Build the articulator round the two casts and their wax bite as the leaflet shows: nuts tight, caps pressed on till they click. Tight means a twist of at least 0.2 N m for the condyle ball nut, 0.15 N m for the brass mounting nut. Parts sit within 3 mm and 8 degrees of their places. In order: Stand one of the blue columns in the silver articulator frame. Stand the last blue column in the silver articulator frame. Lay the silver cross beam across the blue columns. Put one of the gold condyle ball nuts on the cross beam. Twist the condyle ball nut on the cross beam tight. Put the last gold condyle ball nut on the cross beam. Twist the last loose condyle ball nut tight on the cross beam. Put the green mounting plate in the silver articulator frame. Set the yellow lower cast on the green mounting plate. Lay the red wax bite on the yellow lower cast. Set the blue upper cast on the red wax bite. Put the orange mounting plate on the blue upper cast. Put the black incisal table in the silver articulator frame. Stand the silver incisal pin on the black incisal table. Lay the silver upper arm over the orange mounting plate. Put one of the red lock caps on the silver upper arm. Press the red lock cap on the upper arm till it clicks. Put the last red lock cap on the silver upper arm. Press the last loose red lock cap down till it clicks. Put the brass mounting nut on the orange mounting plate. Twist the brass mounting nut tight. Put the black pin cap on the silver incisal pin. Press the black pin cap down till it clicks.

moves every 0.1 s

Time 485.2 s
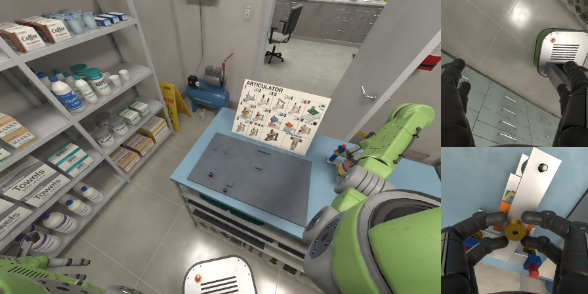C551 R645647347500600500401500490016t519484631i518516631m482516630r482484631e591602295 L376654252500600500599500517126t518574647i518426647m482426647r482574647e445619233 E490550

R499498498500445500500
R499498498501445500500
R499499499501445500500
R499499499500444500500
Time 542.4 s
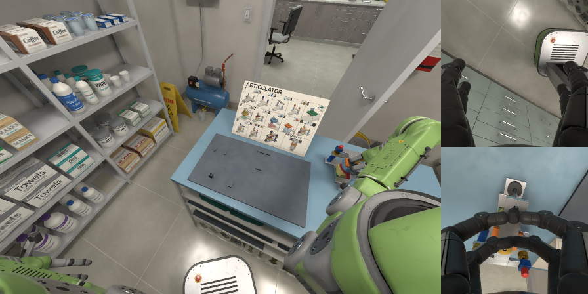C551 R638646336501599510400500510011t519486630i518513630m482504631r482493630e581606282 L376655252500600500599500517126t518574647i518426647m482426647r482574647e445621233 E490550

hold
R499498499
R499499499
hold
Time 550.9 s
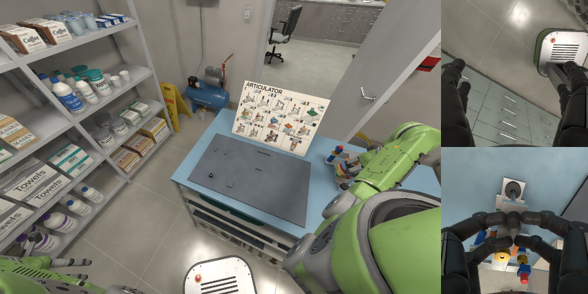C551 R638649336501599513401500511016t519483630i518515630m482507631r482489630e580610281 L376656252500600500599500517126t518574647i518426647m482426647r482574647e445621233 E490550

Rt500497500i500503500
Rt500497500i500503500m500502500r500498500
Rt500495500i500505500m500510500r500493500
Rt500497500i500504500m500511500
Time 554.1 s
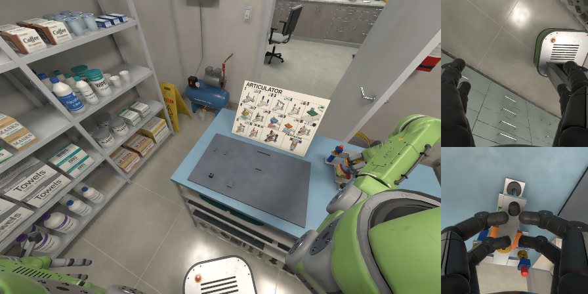C551 R638645336501600509401500510010t519486631i518512631m482512631r482488631e582605282 L376656252500600500599500517126t518574647i518426647m482426647r482574647e445621233 E490550

Rt500504500i500495500m500495500r500505500
Rt500504500i500495500m500495500r500505500
Rt500504500i500495500m500495500r500505500
Rt500505500i500496500r500504500
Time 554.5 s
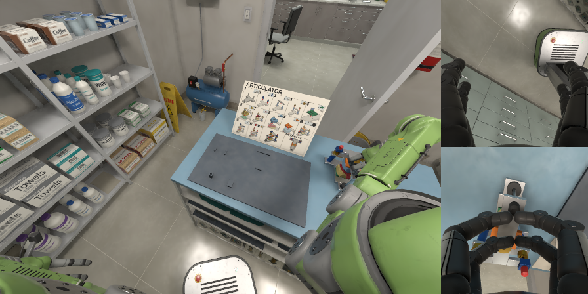C551 R638645336501600509401500510000t519491631i518507631m482507631r482493631e582605283 L376656252500600500599500517126t518574647i518426647m482426647r482574647e445621233 E490550

Rt500505500
Rt500502498i500496498m500495497r500505497
Rt500508494i500486491m500485491r500514491
Rt500514488i500477482m500477482r500523482
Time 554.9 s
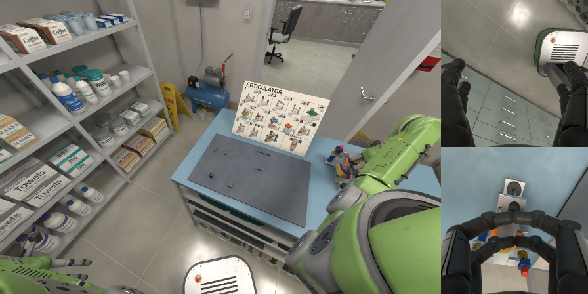C551 R638645336501600509401500510000t519494630i518504630m482505631r482495631e582605282 L376656252500600500599500517126t518574647i518426647m482426647r482574647e445621233 E490550

Rt500518485i500473477m500472476r500528476
Rt500518486r500527477
hold
R499500499m500473477
R499502499
R499503498
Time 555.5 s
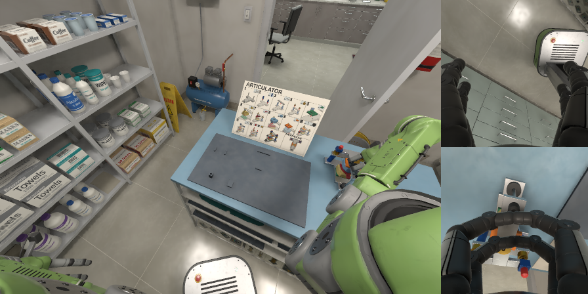C551 R638645336501600509401500510000t519494630i518504630m482505631r482495630e582605282 L376656252500600500599500517126t518574647i518426647m482426647r482574647e445621233 E490550

R500503498
hold
hold
hold
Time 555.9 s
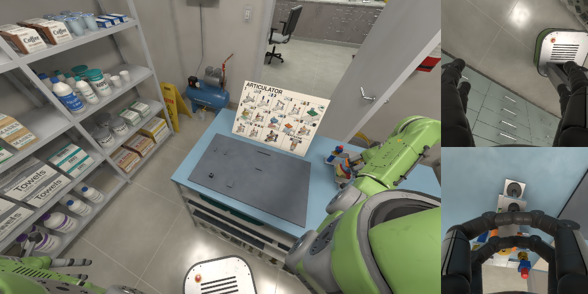C551 R639646336501600509401500510000t519494630i518504630m482505631r482495630e582606283 L376656252500600500599500517126t518574647i518426647m482426647r482574647e446621233 E490550

R499503500
R499505500
R499507499
R500508498i500474479
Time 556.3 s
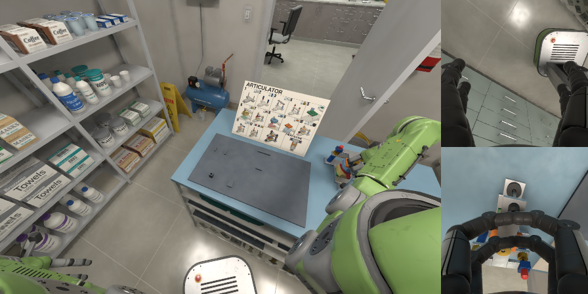C551 R639646336501600509401500510000t519494629i518504629m482505631r482495630e582606283 L376656252500600500599500517126t518574647i518426647m482426647r482574647e446621234 E490550

R500507499
hold
hold
R500500499
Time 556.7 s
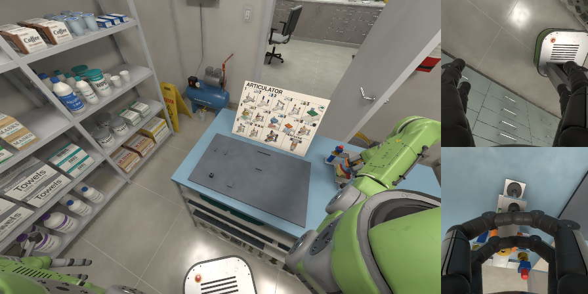C551 R639646336501600509401500510000t519494629i518504629m482505631r482495630e582606283 L376656252500600500599500517126t518574647i518426647m482426647r482574647e446621234 E490550

R499492499t500516488i500475480m500474478r500526478
R500479499499500500500t500507496i500486491m500484489r500516490
R500468499497500500500t500487505i500511505m500510504r500490504
R499463499496500500500t500476508i500532509m500530508r500469508
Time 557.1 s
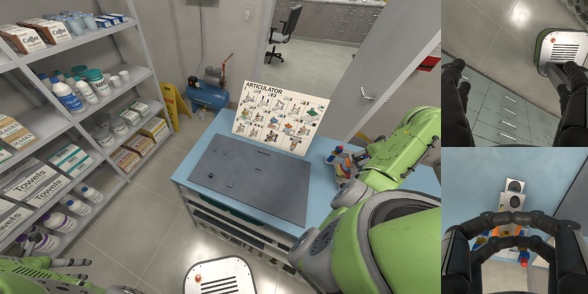C551 R638637336501600506401500510000t519489632i518506631m482507632r482493632e582600284 L376655252500600500599500517126t518574647i518426647m482426647r482574647e445621233 E490550

R499462499495500501500t500475508i500534509m500532508r500467508
R499470499496500501500t500478505i500527505m500526505
R499480500497500500500t500488501
R499491499
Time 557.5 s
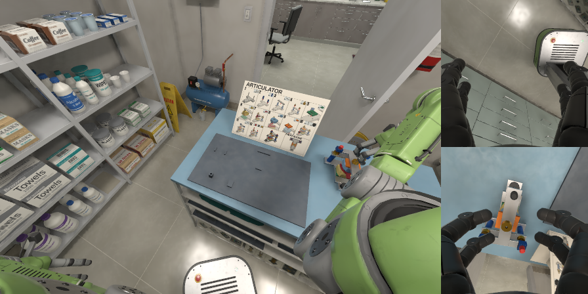C551 R638626336500600500401500510058t519463638i518537639m482537639r482463639e584588286 L376656252500600500599500517126t518574647i518426647m482426647r482574647e445621233 E490550

R500496499
hold
hold
Rt500499501
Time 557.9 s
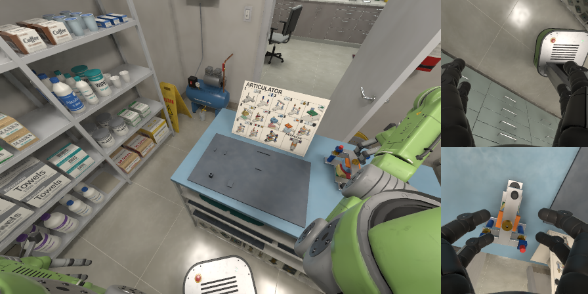C551 R638625336500600500401500510060t519462638i518538639m482538639r482462639e584588287 L376655252500600500599500517126t518574647i518426647m482426647r482574647e445621233 E490550

hold
hold
hold
hold
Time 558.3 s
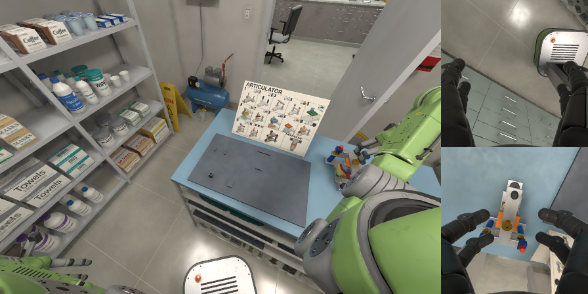C551 R638626336500600500401500510061t519461639i518538639m482538639r482462639e584588287 L376655252500600500599500517126t518574647i518426647m482426647r482574647e445621233 E490550

hold
hold
hold
hold
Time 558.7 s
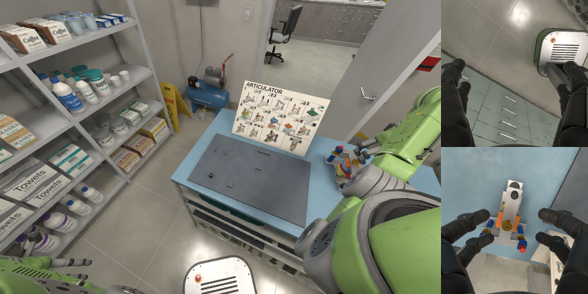C551 R638626336500600500401500510061t519461639i518538639m482538639r482462639e584588287 L376655252500600500599500517126t518574647i518426647m482426647r482574647e445621233 E490550

done
